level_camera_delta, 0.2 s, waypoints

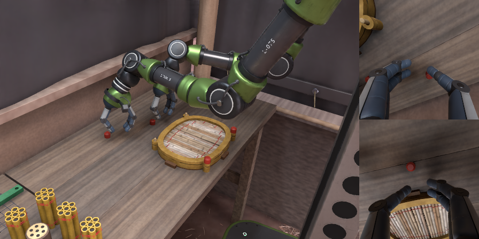R -29 616 1035, 1 100 0, 64 -1 77, 31, tips 0 -25 145, 12 24 146, -12 24 147. L -175 614 921, 1 100 0, -92 1 -39, 31, tips 0 25 145, 12 -24 146, -12 -24 146. Base. Camera 675, 3 53 85, 100 -5 0

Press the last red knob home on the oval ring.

R464516510500500501501t500500501i500500500m500500500 L457516520500500501500t500500500i500500500m500500500 B500500500
